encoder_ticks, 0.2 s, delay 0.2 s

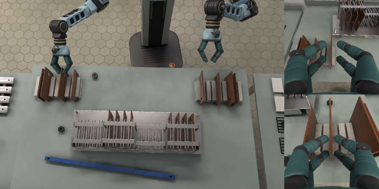R joints -16 22 53 111 56 -67 62, 414 -572 90, 81 -11 -58, -15 -99 -3, 11, tips 19 -14 131, 19 13 131, -19 13 131, -19 -13 131. L joints 40 40 -35 138 26 -95 138, 503 143 247, 81 -11 -57, -13 -99 0, 20, tips 19 18 131, 19 -18 131, -19 -19 131, -19 18 131. Torso joints 712. Base. Camera 961 -208 1243, -31 3 -95, 11 99 -1
1868,2296,2652,3308,2684,1283,2754,11,19,-14,131,19,13,131,-19,13,131,-19,-13,131,2506,2504,1649,3617,2341,970,3617,20,19,18,131,19,-18,131,-19,-19,131,-19,18,131,712,0,0,2048

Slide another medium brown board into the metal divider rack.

1867,2292,2653,3305,2688,1289,2746,11,19,-14,131,19,14,131,-19,14,131,-19,-14,131,2506,2504,1648,3616,2341,970,3617,21,19,18,132,19,-19,131,-19,-19,131,-19,19,131,712,0,0,2048
